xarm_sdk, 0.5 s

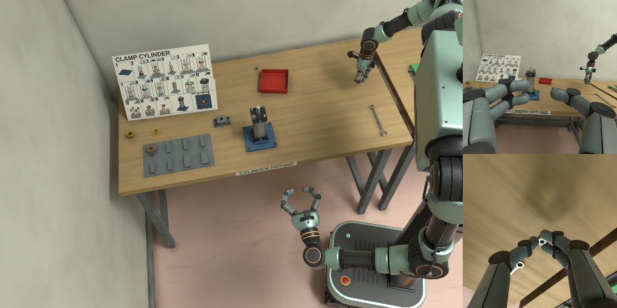R 219 -585 916, 0 0 -100, -42 -91 0, 2, tips 0 -10 146, 12 9 147, -12 10 147. L 422 93 1081, 37 -92 10, -93 -37 0, 29, tips 0 24 129, 12 -23 131, -12 -23 131. Base. Camera 395 754 2317, 19 -52 -84, -97 -21 -9
right.set_servo_cartesian([218.6, -584.9, 915.8, 179.9, 0.0, -25.1])
right.set_gripper_position(14)
right.move_thumb(0.0, -10.0, 145.6)
right.move_index(11.5, 8.7, 146.6)
right.move_middle(-11.5, 9.5, 146.8)
left.set_servo_cartesian([421.8, 93.1, 1080.6, 0.6, -84.0, 111.1])
left.set_gripper_position(197)
left.move_thumb(0.0, 23.5, 129.2)
left.move_index(11.5, -23.0, 130.6)
left.move_middle(-11.5, -22.7, 130.5)
base.move(0.0, 0.0, 0.0)

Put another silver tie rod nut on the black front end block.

right.set_servo_cartesian([277.1, -532.1, 927.2, 180.0, 0.2, -26.0])
right.set_gripper_position(0)
right.move_thumb(0.0, -4.7, 143.3)
right.move_index(11.5, 4.7, 144.6)
right.move_middle(-11.5, 5.2, 145.3)
left.set_servo_cartesian([421.5, 93.0, 1080.7, 0.4, -83.9, 111.3])
left.set_gripper_position(195)
left.move_thumb(0.0, 23.6, 129.2)
left.move_index(11.5, -22.4, 130.8)
left.move_middle(-11.5, -22.6, 130.1)
base.move(-0.1, 0.0, 0.0)
